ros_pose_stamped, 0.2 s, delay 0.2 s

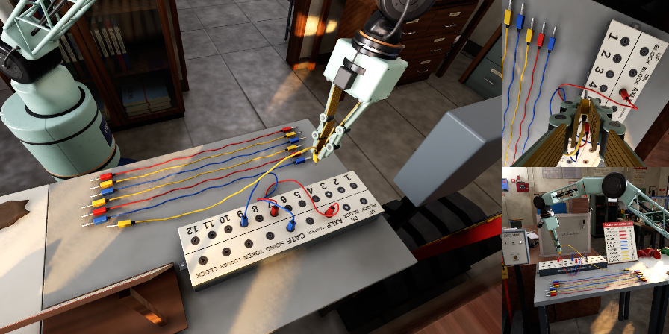R 717 -656 213, -23 -8 -97, 22 -98 3, 13. Base. Camera 361 -997 700, 27 56 -79, 93 -38 5
pose: {position: {x: 0.7168, y: -0.6556, z: 0.2133}, orientation: {x: 0.987, y: 0.106, z: -0.121, w: 0.029}}
gripper: {position: 0.0127}
base: {forward: 0.0000, left: 0.0000, turn_left: 0.000}

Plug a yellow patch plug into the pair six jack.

pose: {position: {x: 0.7064, y: -0.6803, z: 0.2114}, orientation: {x: 0.959, y: 0.126, z: -0.250, w: 0.032}}
gripper: {position: 0.0000}
